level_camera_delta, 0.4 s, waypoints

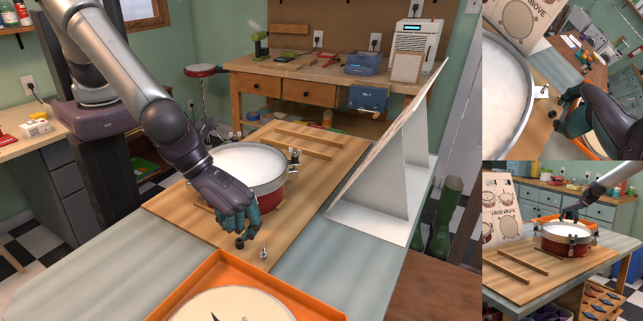R -29 410 455, 1 100 0, 90 -1 -44, 30, tips 15 25 124, 23 70 125, 6 70 125, -10 40 66, -22 39 60. Base. Camera 469, -2 50 87, 100 5 0

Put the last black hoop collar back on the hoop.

R502516501500500500503t500498500i500501500m500500500r500500500l500500500 B500500500
